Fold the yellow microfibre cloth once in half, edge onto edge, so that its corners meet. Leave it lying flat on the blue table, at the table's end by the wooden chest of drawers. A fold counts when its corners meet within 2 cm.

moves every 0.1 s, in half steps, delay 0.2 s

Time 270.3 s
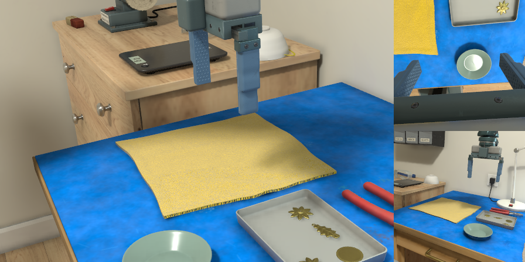C524 R506560405500600500542499409110e420488411

hold
R498500514500492500500
R496502534500482500500
R494506560500472500500
R494514582500466500500
R492522592500462500500
R492530594500462500500
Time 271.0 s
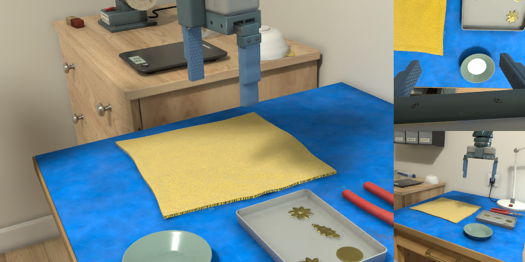C524 R505562418501600500560499420110e419488413

R492538590500462500500
R492544588500462500500
R492550584502462500500
R492556580502464500500
R492564574500464500500
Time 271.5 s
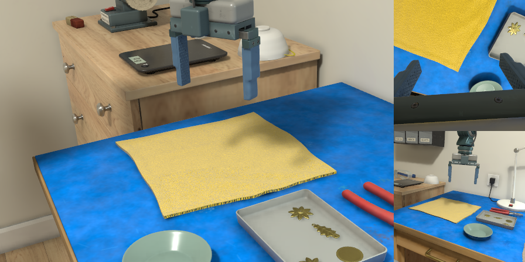C524 R504571438500600500581499442110e421489419

R492572568500464500500
R494576560500462500500
R496582550500462500500
R496582540502464500500
R496576528502464500500
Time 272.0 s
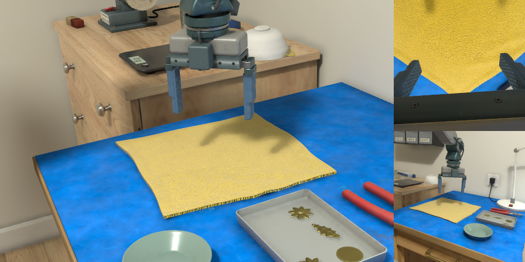C524 R502590455500600499596500472110e429494424

R498562514500466500500
R500548508500472500500
R500528502500482500500
R500512500
hold
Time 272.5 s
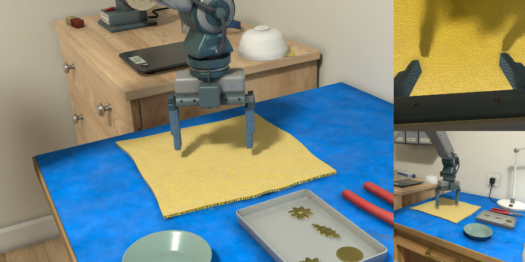C524 R502604459500600500600500498110e436499425

hold
hold
R500502500
R500506500
R500510500
R500512500
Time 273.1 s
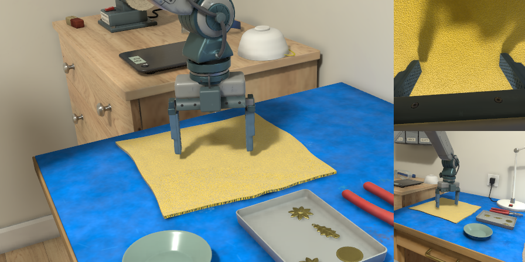C524 R502605459500600500600500498110e436499426

R500512500
R500512500
R500512500
R500512500
R500500500
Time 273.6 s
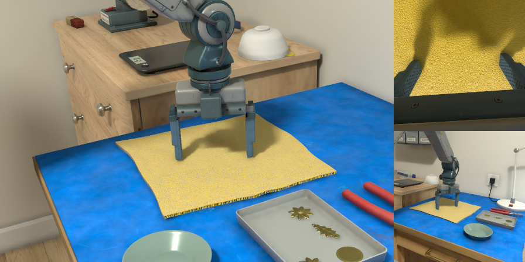C524 R502608459500600500600500498110e438500426

hold
hold
hold
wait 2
R460502486500496500500
R420502472500492500500
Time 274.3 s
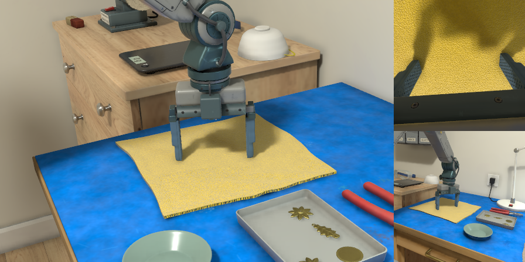C524 R502608459500600500600500498110e438500426

R394500464500490500500
R402500466500492502500
R436490478500496502500
R474480492
R498484500
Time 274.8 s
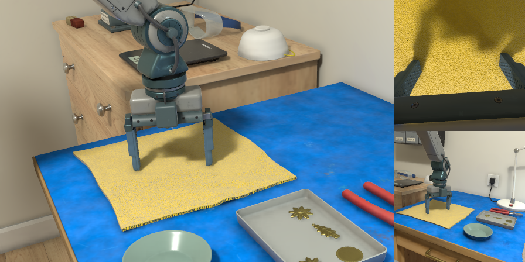C524 R481607452500600500600500504110e423490422

R502492500
hold
hold
R518488510500492500460
R538476520500484500460
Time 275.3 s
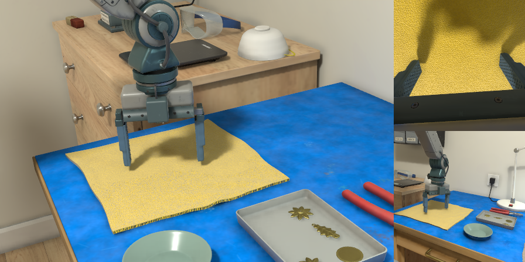C524 R481605452500600500600500504110e422490421

R564474536500478500460
R580478546500476500460
R592488552500474500460
R592496552500474500475
R584508548502474500500
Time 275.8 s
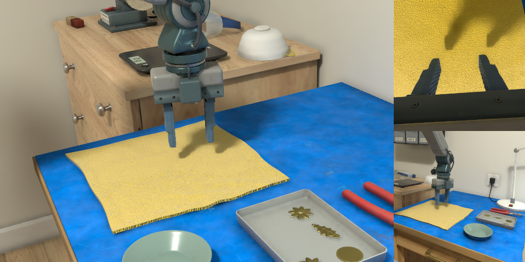C524 R497600461500600500597500522030e432496424

R572516542502476498500
R552522528500478498500
R532524518500484498500
R514516508500490500500
hold
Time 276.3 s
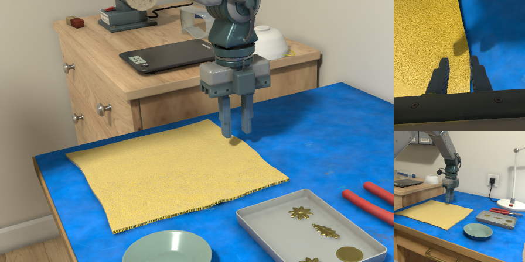C524 R513604470500600500591501541028e446508428

hold
R500500500
R500502500
R498510500
R494516498500502498500
R494520498
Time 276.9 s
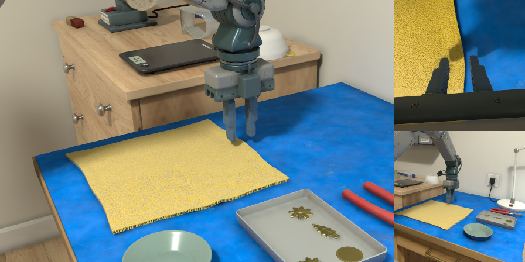C524 R514605471500600500590500543028e447509429

R498516500
R500512500
R500508500
hold
R500506500502498500490
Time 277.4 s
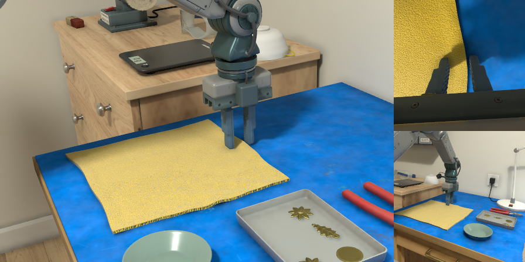C524 R513608470500600500591500542028e447509429

R500506500502498500490
R500506500500500500490
R502508500500502500491
R502506500500500500492
R502506500500500500495
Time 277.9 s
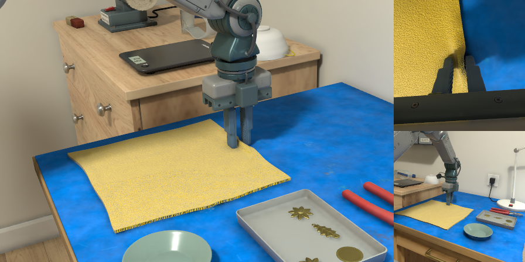C524 R513608470500600500591500542009e447509429

hold
hold
R500502500504500492500
R498494500510500480500
R496486498514500470500
R492482496516500464500
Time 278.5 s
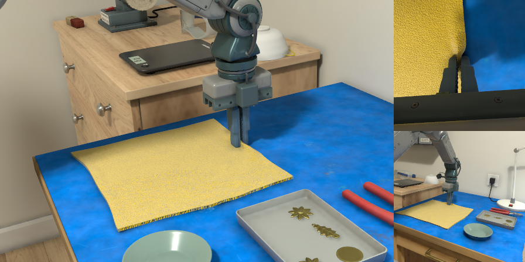C524 R513608470503600502591496542004e445507428

R488480492518500464500
R484482490518500464500
R482484490516500464500
R478488490516500464500
R472490486516500464500
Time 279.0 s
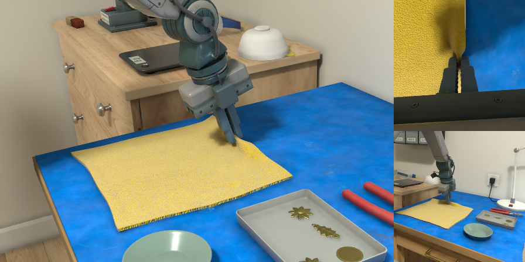C524 R511604469533593516584463539004e430495424

R466492482516500466500
R456492482514500472500
R448494476
R442494470
R436490466498500502500
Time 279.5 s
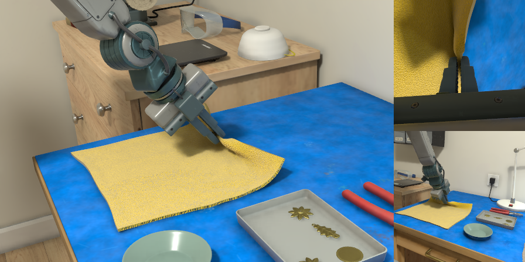C524 R501602465557578527570437533004e415488429

R434488468496500506500
R438490472494500510500
R444494474494500514500
R450496476496500514500
R460498478496500512500
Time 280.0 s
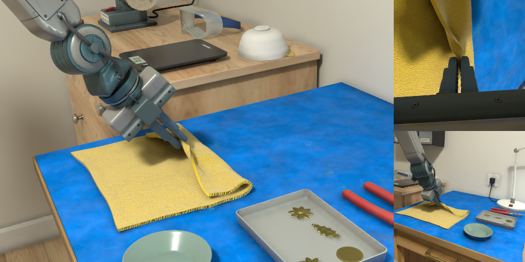C524 R485599457554581525573441534004e403483422

R466502484494500512500
R468502486494500512500
R466500486494500512500
R458500480494500514500
R442504474492500520500
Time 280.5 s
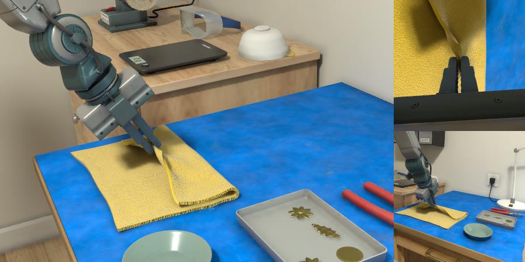C524 R476599452545587521579450537004e398481414

R434506470490500526500
R434510472488498528500
R446512476488498526500
R456514478488500522500
R472510486492500516500
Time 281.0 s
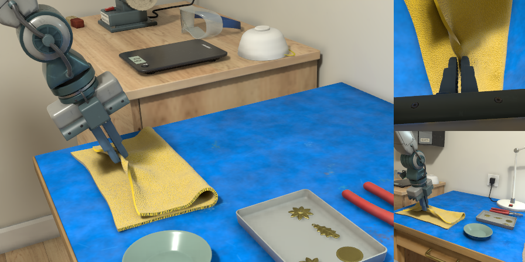C524 R461601446528595513586469540004e390480415

hold
R498500498
R500500498500500502500
hold
hold
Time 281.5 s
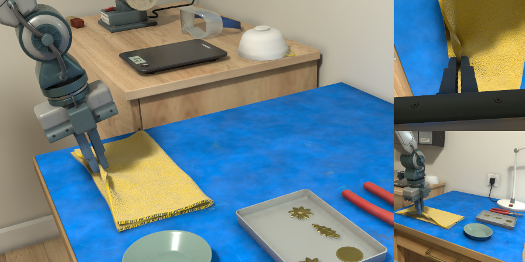C524 R456602444519598509588479542004e391480415

hold
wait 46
R500500500498500500530
hold
R500500500500500500500
hold
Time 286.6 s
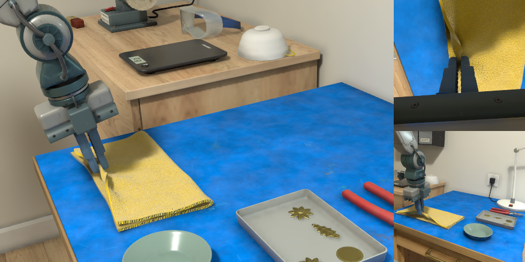C524 R456602443518598508589480542034e391480414

hold
R500484500498502504500
R500460502496500508500
R508432506494500512500
R518410510494500514500
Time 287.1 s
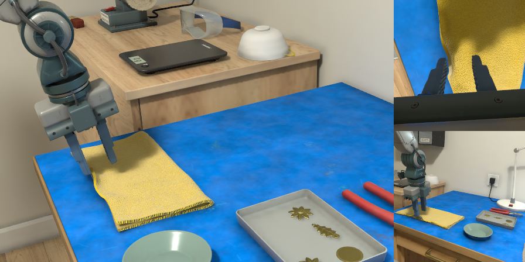C524 R456597444515599507589484542034e388480417

R534400514494500516500
R546400522492500516500
R548422520492500514500
R538448516494500512500
R520474510496500508500
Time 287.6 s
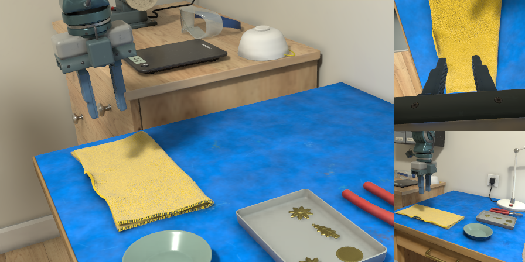C524 R465576447504600501591496542034e389480416

hold
hold
R500500500
hold
hold
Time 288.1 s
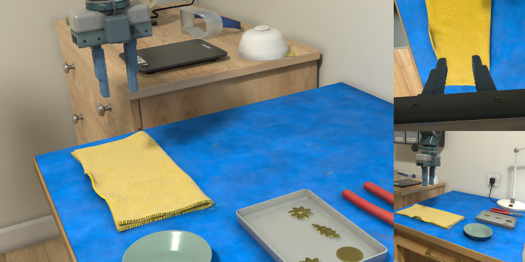C524 R467573449500600499591500542034e394480413

hold
hold
hold
hold
hold
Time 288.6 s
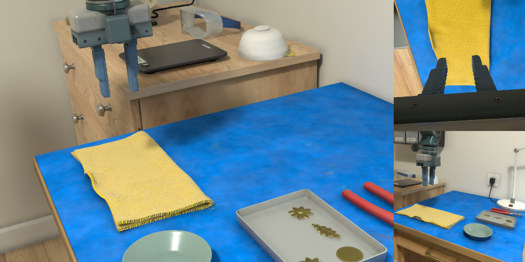C524 R467573449500600499591500542034e394480413

hold
hold
hold
hold
hold
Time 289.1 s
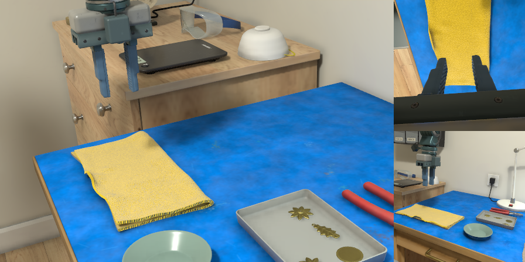C524 R467573449500600499591500542034e394480413

done
